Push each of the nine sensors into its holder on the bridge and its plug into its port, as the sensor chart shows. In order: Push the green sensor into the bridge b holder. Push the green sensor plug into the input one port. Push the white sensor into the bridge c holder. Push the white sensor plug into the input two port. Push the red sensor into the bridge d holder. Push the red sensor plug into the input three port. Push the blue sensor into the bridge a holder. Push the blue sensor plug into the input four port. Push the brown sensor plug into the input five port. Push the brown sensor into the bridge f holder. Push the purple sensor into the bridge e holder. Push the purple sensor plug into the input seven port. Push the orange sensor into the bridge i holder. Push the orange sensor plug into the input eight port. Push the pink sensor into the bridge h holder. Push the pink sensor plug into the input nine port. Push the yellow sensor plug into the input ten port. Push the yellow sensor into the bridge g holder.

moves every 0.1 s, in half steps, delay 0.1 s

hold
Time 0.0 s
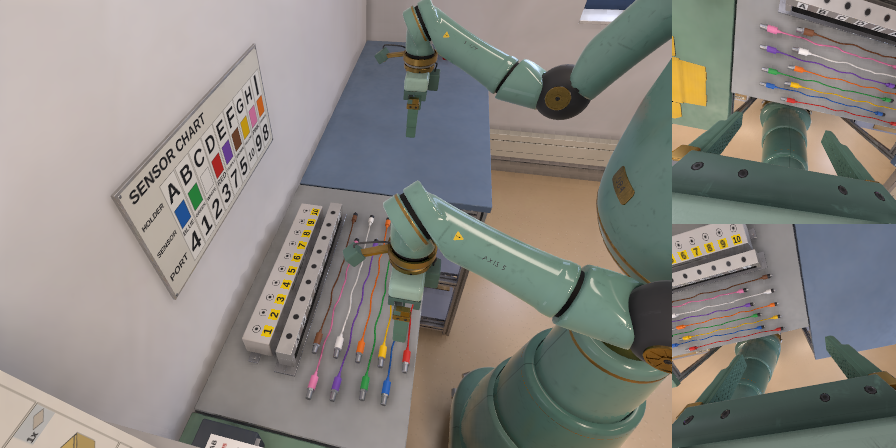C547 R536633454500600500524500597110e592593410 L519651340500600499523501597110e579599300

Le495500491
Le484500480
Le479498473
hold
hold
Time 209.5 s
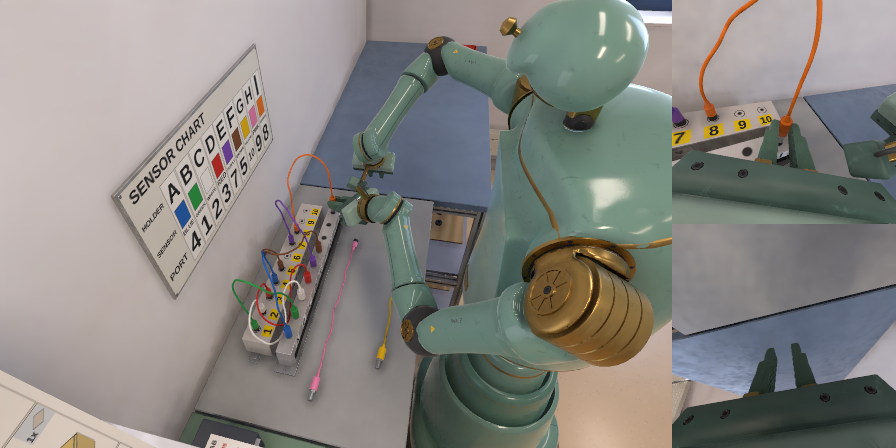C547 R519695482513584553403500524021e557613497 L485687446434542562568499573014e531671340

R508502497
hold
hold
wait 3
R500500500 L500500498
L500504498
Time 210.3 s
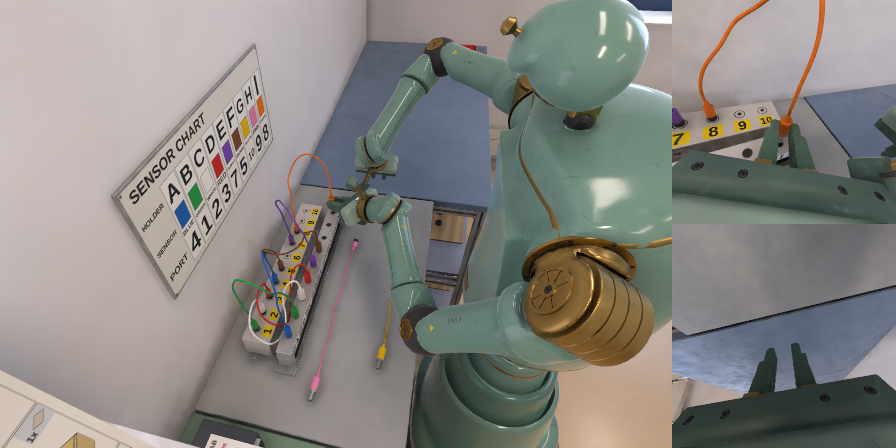C547 R520695482513583554403500524021e557613497 L485687446434542562568499573014e531671340

L500506498
L502508498
L502508498
L500508500
L500508500
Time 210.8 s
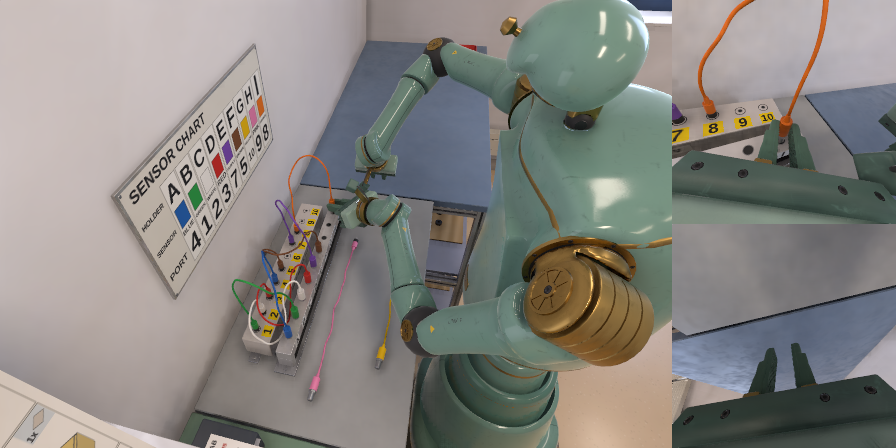C547 R520695482513583554403500524021e557613497 L485689445434542562568499573014e531671340

L500512500
L498514500
L498516500
L498512500
L498512500
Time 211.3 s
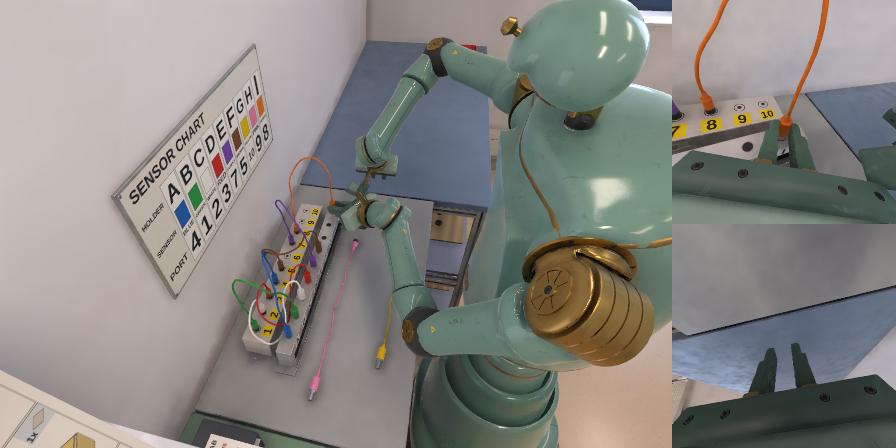C547 R520695482513583554403500524021e557613497 L485691445434542562568499573014e532672340

L498514502
L498516502
L498518500
L498518500
L496518500
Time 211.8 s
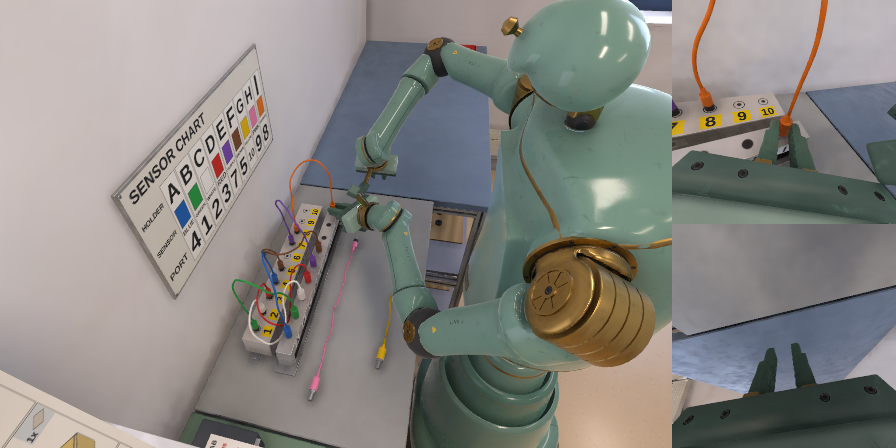C547 R520695482513583554403500524021e557613497 L485693445434541563568499573014e532672340

L496520500
L496524502
L498502502
hold
hold
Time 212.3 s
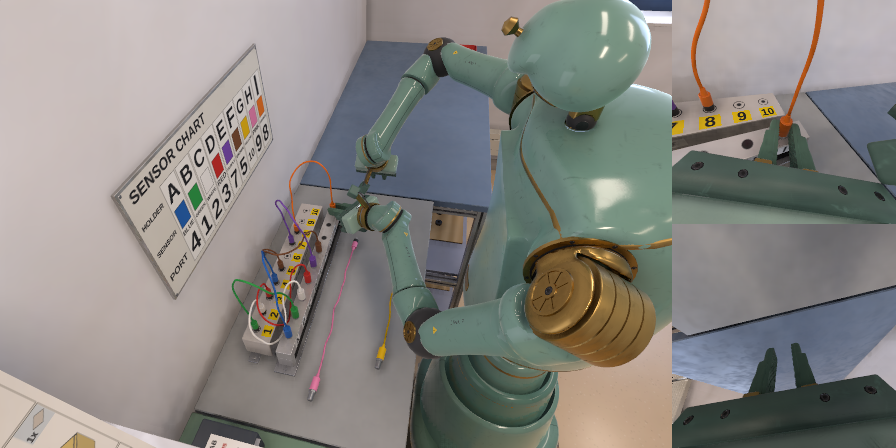C547 R520696482513583554403500524021e557613497 L485693445434542562568499573014e532672340

hold
hold
L498502500500500500500
L498500500
L498498500
L498496500498498500500
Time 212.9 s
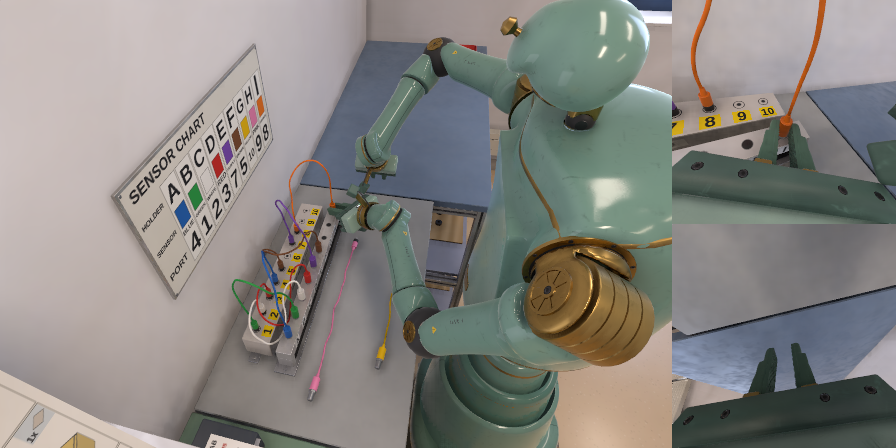C547 R520695482513583554403500524021e557613497 L485693445434542563569499573014e532672340

hold
hold
hold
hold
L500498500500500500500
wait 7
L500500500500500500514
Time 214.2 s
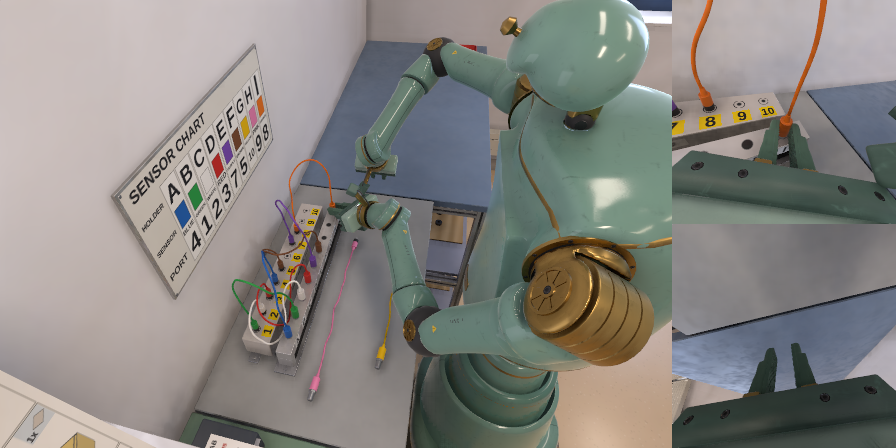C547 R520695482513583554403500524021e557613497 L485693445434543562568499573014e532672340

L500500500500500500512
hold
hold
L502498498
L504492497
L506488497500500502500
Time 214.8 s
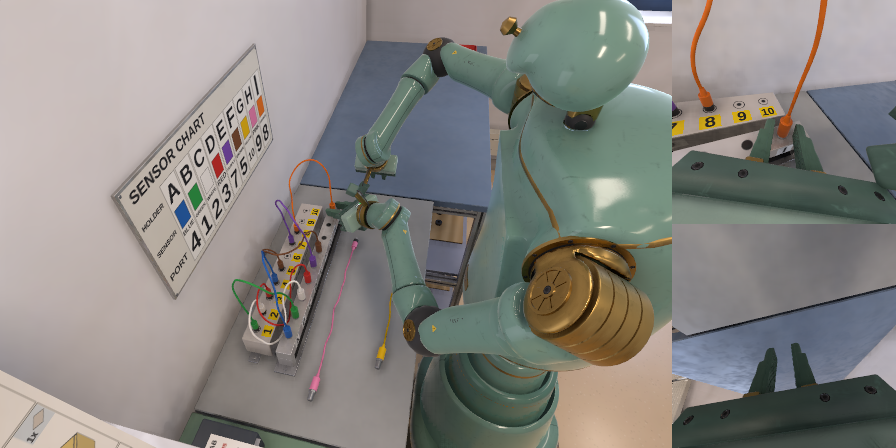C547 R520695482513583554403500524021e557613497 L485692445434543562568499573026e532672340

L507486495
L509486493
L511486491498502500500
L513486492496502498500
L514488488492504497500
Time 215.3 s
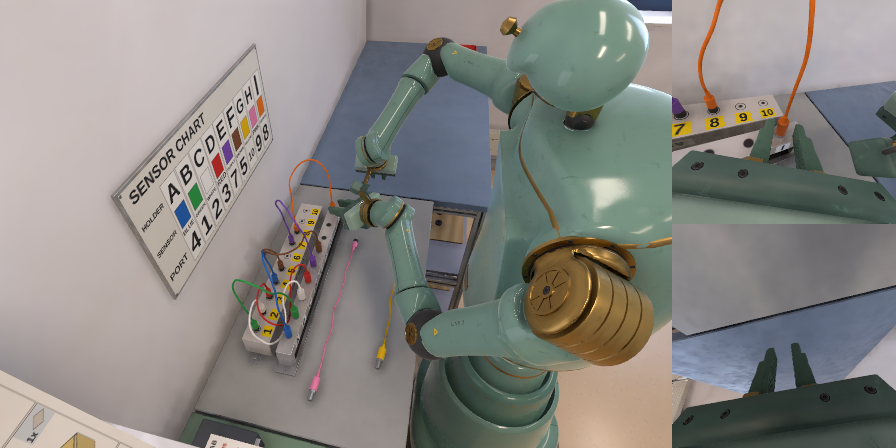C547 R520695482513583554403500524021e557613497 L488689444434543562569501573026e533673339

L514490484488506497500
L516492482484508496500
L517494480480510496500
L518496472477512493500
L519498462473514493500
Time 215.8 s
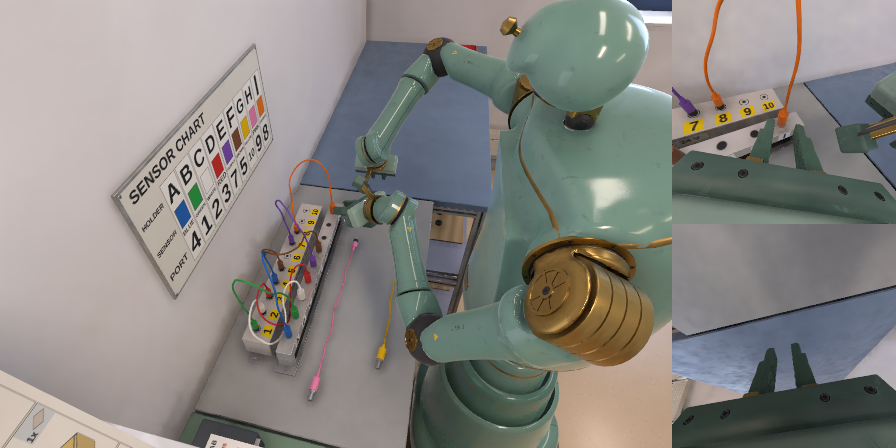C547 R520695482513583554403500524021e557613497 L492687439440554560574507567026e532674336

L521502442471514492500e493506475
L521504426471514492500
L519504410471514490500
R500498496 L518504399471514490500
R497498488 L513504393469514490500e504512450
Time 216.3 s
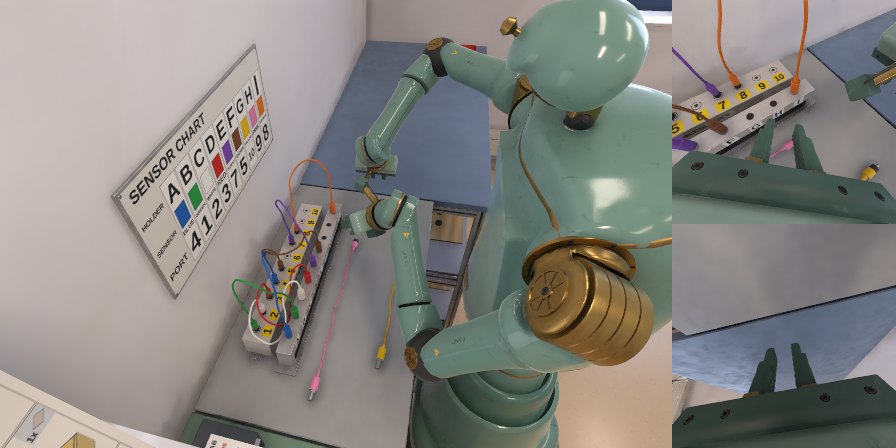C547 R520695482513583554403500524021e557613497 L497687421453572551583517553026e533677326

R494498479 L507504394467516492500
R491500471 L496504399467516492500
R490502465 L488506402467516490496
R491500461 L482504403467514490500
R489500456 L478502401467514492500
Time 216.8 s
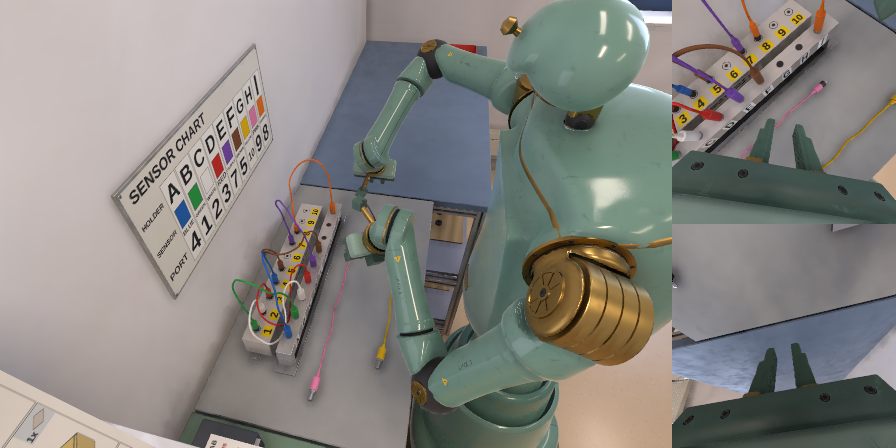C547 R518696475513583554403500524021e551614493 L497688394466587535591522534022e533678316

R487500454 L474504396467516492500e482494468
R488500452 L473506394465516490500e447476439
R486500452 L472506398467514490500e414448413
R486502452 L474504400467514492500e403426400
R486504452 L478506403467514490500e417418407
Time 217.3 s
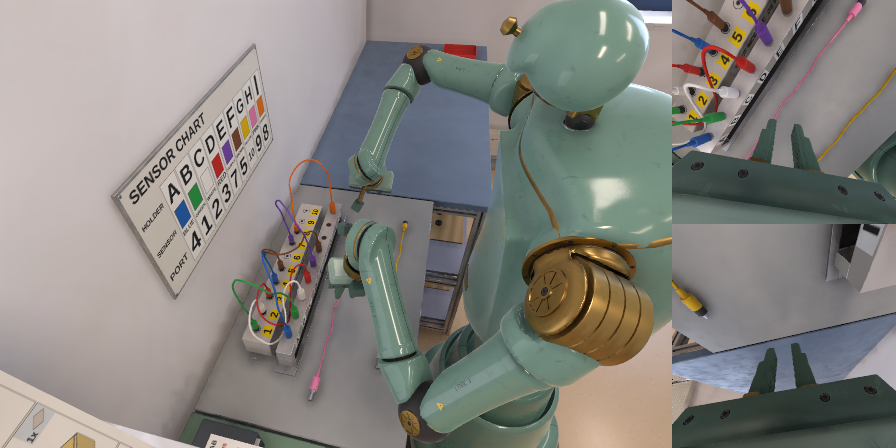C547 R515696463513583554403500524021e540614486 L491689368476596512597522514022e519669298

R486504452500500500500 L479508409467514490500e433420423
R488504452 L480508419469514490500e447426441
R488502452 L480508429471514490500e455430454
R488502450 L485506438471512490500e461438469
R486502452 L488506446473512493500e468448482
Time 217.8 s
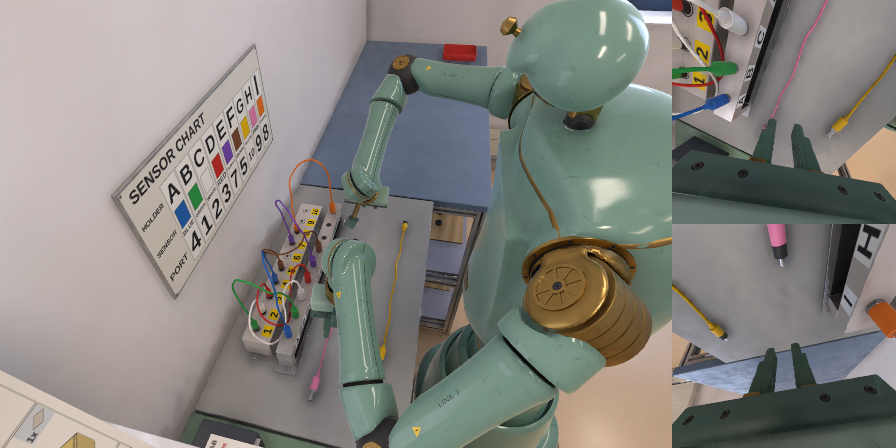C547 R511697450513583554403500524021e531615475 L486691347484598487599515495022e506651283

R485502454 L487510454473512493500e473456491
R483502458 L484512462475512493500e478462499
R481504461 L482514468479512493500e482470502
R480506463 L481514472483510494500
R482506466 L481516477486506496500e491488505
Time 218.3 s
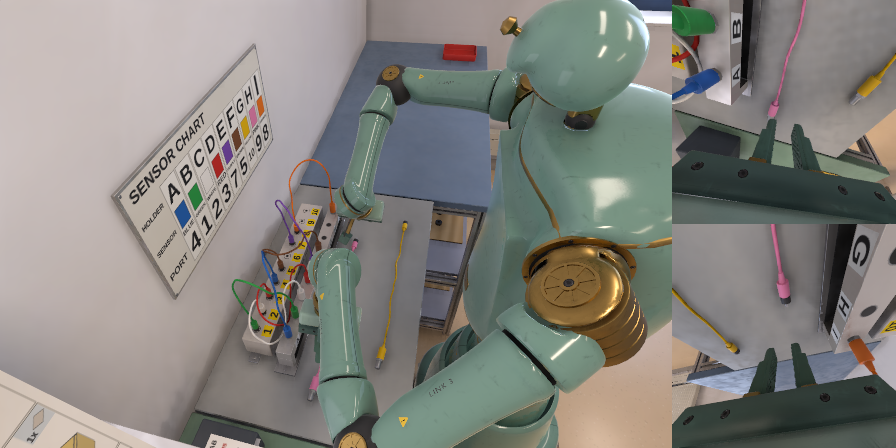C547 R507698439514583554403500524021e525617465 L482695336488594467598506481022e500642282

R482506468 L482516482488506497500
R483506472 L484512486492504499500e496492503
R485508474 L485512490494502499500
R487506476 L483512492
R488506480 L489512493498502500500
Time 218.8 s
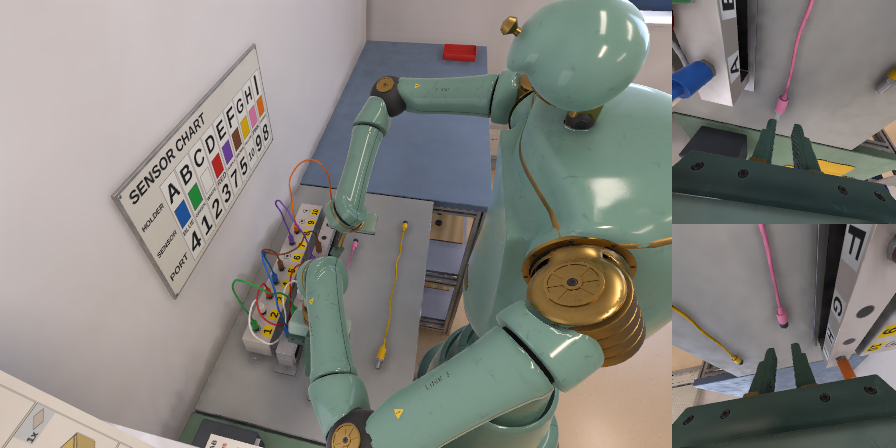C547 R502700431514583554403500524021e522619457 L477698332489591460597502477022e499641284

L495506495
hold
hold
hold
R500502500 L500504500
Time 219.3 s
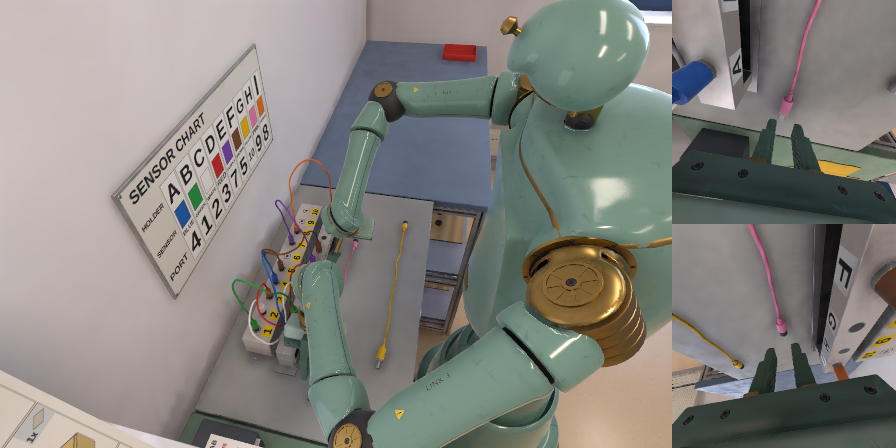C547 R501701429513583554403500524021e521619456 L476700331488591459597502477022e500642284

R500508500 L500508502
R500516500 L502514502
R500522498 L502520502
R500524498 L502524502
R498526500 L502526502
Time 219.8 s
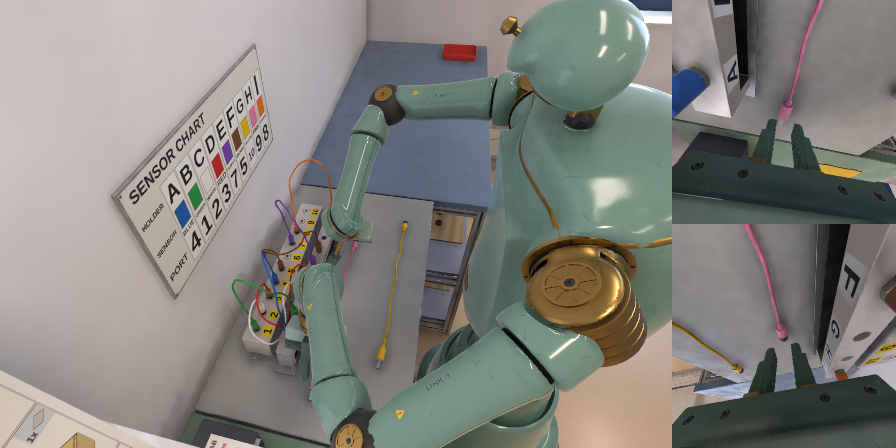C547 R501704429513583554403500524021e521623455 L476704331489591459597502477022e501645285

R498526500 L502526502
R498524500 L500524502
R500518500 L500518502
R500510500 L500510500
R500504500 L500504500
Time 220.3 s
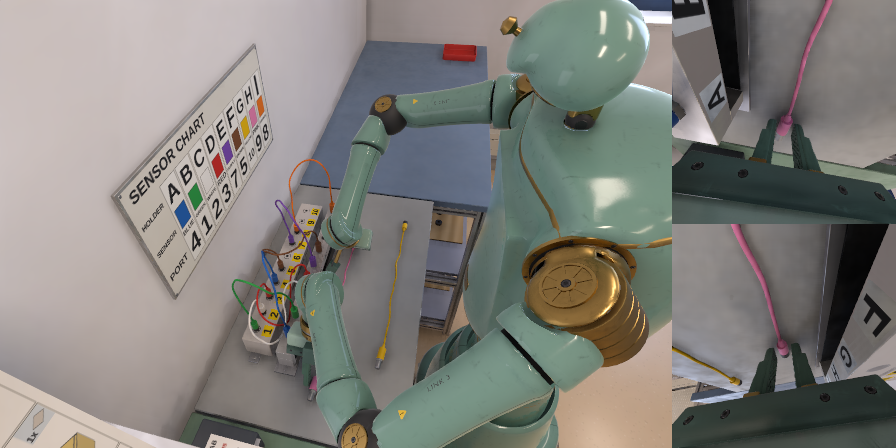C547 R500711429513583554403500524021e522627454 L476710332489591459597502477022e503649286

hold
hold
R502500500500500500479 L500500500500500500478
hold
hold
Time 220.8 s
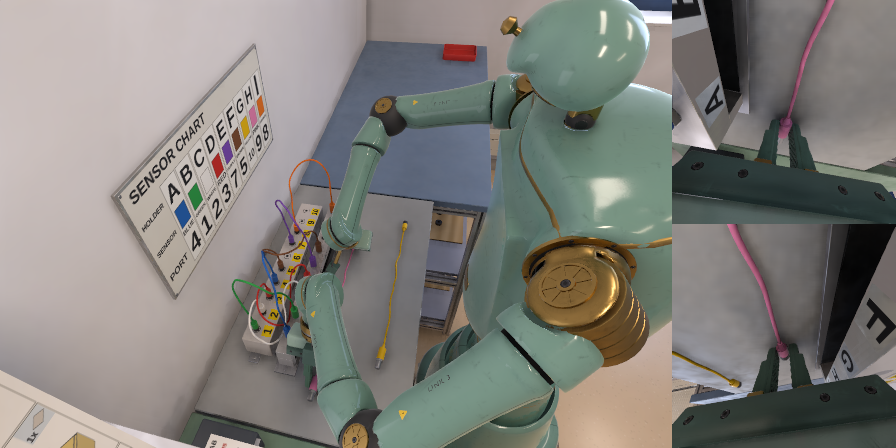C547 R500711429513583554403500524012e522627454 L475710332488591459597502477014e503649286

hold
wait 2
L502498500e492490499
Le480472500
Le473458503
Le473452505
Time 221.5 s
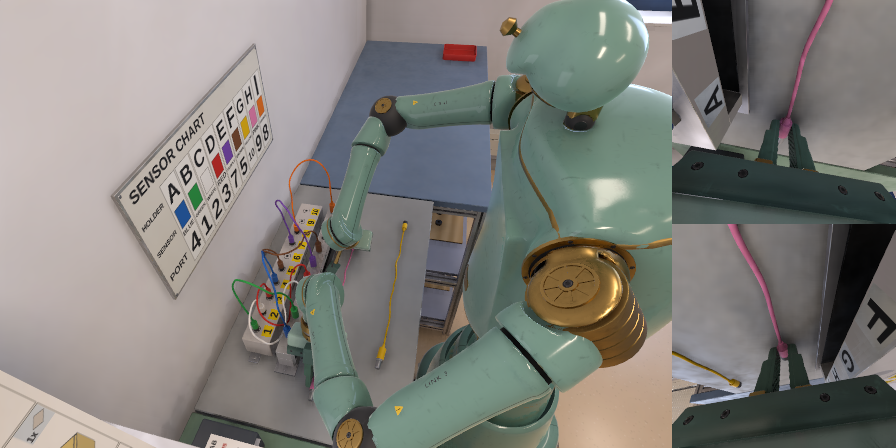C547 R500711429513583554403500524012e522627454 L476710332488591459597502476014e500644286

L500500500e473452507
L500498500e477456507
R502494500498500500500 L502494502502500498500
R502490500496500500500 L503490504504500498500
R504488500494500501500 L507488507506500499500
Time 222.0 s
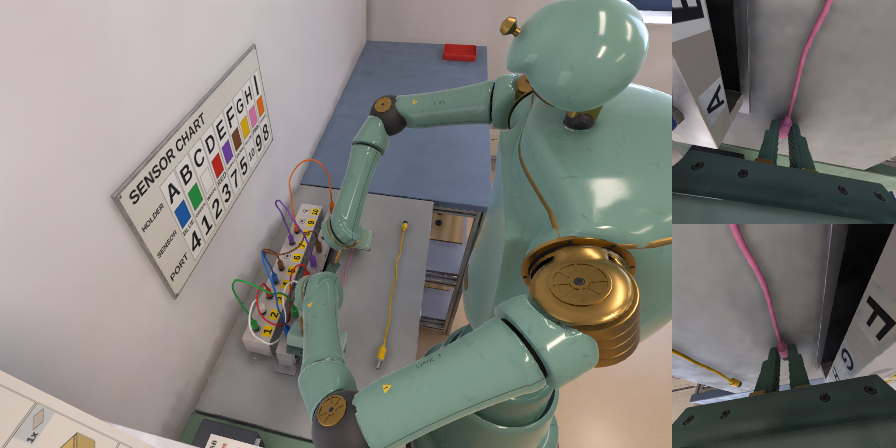C547 R500710429513584553403500524012e522627454 L476709332489591460597502477014e495635287

R504488502492500503500 L509488509508500497500
R503488504485500504500 L509488511515500496500
R505490505479500506500 L508488513521500494500
R507490505475500505500 L508488515525500495500
R507490505473500507500 L510490517527500493500
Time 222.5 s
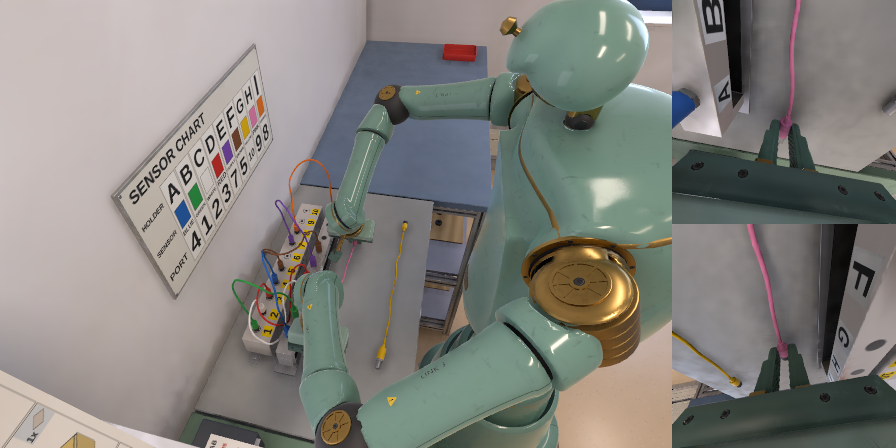C547 R501708430510590542403500524012e525625462 L478707335492596472597502477014e496634283

R505490505469500508500 L512490518531500492500
R506488503467500508500 L514488520533500492500
R506486503467500508500 L513486522533500492500
R506486503469500508500 L513484524533500492500
R505486505467500508500 L514484530533500492500
